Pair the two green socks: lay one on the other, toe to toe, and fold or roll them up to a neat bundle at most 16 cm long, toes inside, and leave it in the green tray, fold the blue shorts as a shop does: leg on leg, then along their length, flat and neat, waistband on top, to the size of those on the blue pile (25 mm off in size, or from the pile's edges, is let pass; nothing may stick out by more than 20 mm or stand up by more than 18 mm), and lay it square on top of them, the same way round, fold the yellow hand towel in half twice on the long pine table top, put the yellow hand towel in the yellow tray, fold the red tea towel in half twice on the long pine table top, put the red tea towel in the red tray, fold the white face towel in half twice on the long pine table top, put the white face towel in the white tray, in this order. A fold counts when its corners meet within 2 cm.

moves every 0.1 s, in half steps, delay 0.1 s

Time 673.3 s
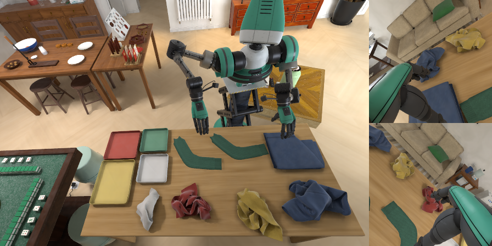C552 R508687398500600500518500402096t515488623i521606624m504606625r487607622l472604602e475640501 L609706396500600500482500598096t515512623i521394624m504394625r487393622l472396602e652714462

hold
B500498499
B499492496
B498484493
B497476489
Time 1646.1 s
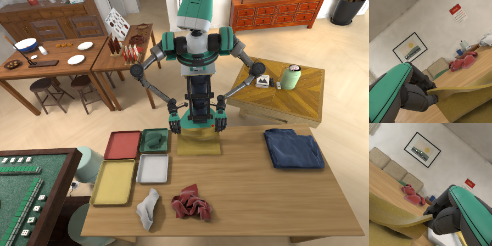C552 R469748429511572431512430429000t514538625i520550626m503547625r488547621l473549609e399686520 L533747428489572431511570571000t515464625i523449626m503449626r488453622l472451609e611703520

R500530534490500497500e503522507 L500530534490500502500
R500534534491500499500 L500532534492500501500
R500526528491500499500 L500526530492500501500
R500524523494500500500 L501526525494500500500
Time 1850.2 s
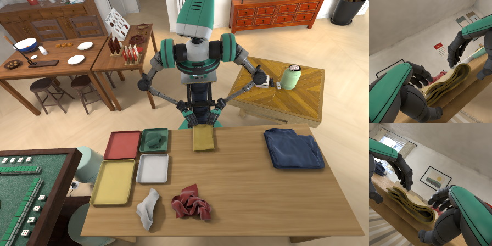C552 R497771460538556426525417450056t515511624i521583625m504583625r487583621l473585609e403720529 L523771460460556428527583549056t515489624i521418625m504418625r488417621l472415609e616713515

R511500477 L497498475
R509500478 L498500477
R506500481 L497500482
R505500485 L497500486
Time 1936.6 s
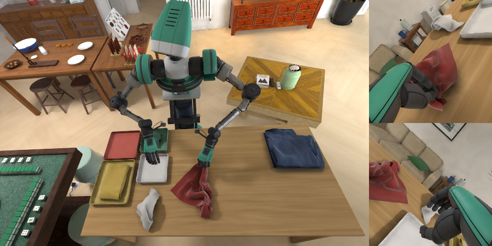C552 R438737375508594467523466409040t515519624i521575625m504574625r488575622l472577609e366711471 L505757374493599487550514586000t515454623i522454624m504446626r487453622l472451609e584690453

L526502552502490499500
L527500554500488500500
L528500552500488500500
L528500552502490499500
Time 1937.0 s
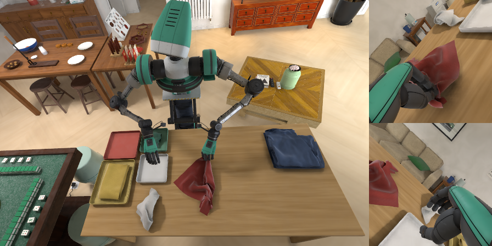C552 R438737375508594467523466409040t515519624i521575625m504575625r488575622l472577609e366711471 L511757386494599487542514589000t514454623i521453624m504446626r487453622l472451609e590689462

L523500545502492499500
L518500538500494500500
L512500527500496500500
L508500516
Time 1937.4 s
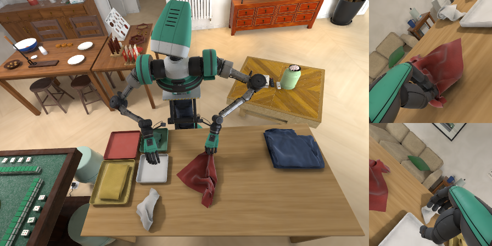C552 R438737375508594467523466409040t515519624i521575625m504574625r488575622l472577609e366711471 L516757395495599487537514592000t514454623i521453624m504446626r487453622l472451609e595687470

L503500507502498499500
hold
hold
hold
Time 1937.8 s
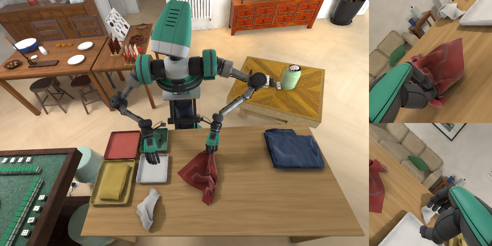C552 R438737375508594467523466409040t515519624i521575625m504574625r488575622l472577609e366711471 L517757397495599487535514593000t514454623i521453624m504446626r487453622l472451609e596687471

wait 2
B499501500
B497506500
B492513500
B486522500
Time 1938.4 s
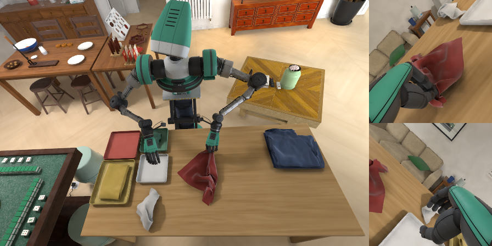C552 R438737375509594467523466409040t515519624i521575625m504575625r488575622l472577609e367711472 L517758398496599487535513593000t514454623i521453624m504446626r487453622l472451609e597687472

L506498504499500503500 B482529500
B479535499
B476538499
B475540499
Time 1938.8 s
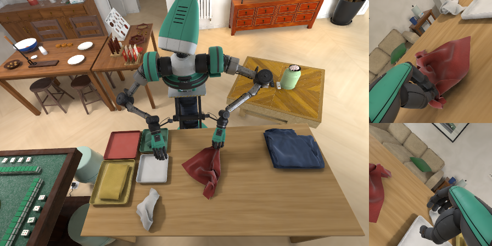C552 R450737383509594467523466409040t515519624i521575625m504574625r488575622l472577609e379711479 L529757405495599487535514593000t514454623i521453624m504446626r487453622l472451609e608687479

B476539500
B478536500
B481531500
B484525499
